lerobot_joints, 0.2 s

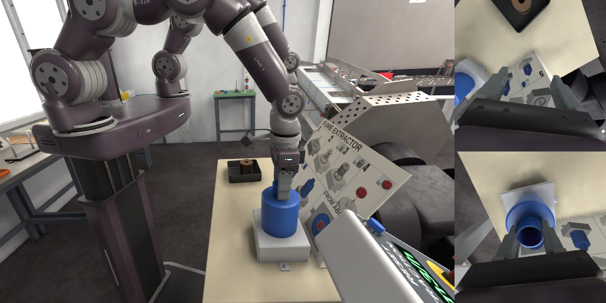R joints -17 42 31 72 0 35 0, 491 -54 1030, 0 0 -100, -29 96 0, 43. L joints 11 30 26 89 1 35 -40, 465 268 1093, 0 -1 -100, 48 88 -1, 82. Torso joints 897. Base. Camera 523 -534 1348, -31 86 -41, 95 32 -4
{"right_j1.pos": -17.3, "right_j2.pos": 41.8, "right_j3.pos": 30.5, "right_j4.pos": 72.4, "right_j5.pos": -0.2, "right_j6.pos": 35.4, "right_j7.pos": 0.4, "right_grip.pos": 46, "left_j1.pos": 11.1, "left_j2.pos": 30.0, "left_j3.pos": 25.8, "left_j4.pos": 89.2, "left_j5.pos": 0.5, "left_j6.pos": 35.3, "left_j7.pos": -40.2, "left_grip.pos": 87, "t1.pos": 896.8, "forward.pos": 0.0, "left.pos": 0.0, "turn_left.pos": 0.0}

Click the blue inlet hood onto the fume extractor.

{"right_j1.pos": -17.1, "right_j2.pos": 41.4, "right_j3.pos": 30.4, "right_j4.pos": 72.7, "right_j5.pos": 0.3, "right_j6.pos": 35.7, "right_j7.pos": -0.2, "right_grip.pos": 36, "left_j1.pos": 11.1, "left_j2.pos": 29.9, "left_j3.pos": 25.7, "left_j4.pos": 89.2, "left_j5.pos": 0.5, "left_j6.pos": 35.4, "left_j7.pos": -40.1, "left_grip.pos": 87, "t1.pos": 896.4, "forward.pos": 0.0, "left.pos": 0.1, "turn_left.pos": 0.0}
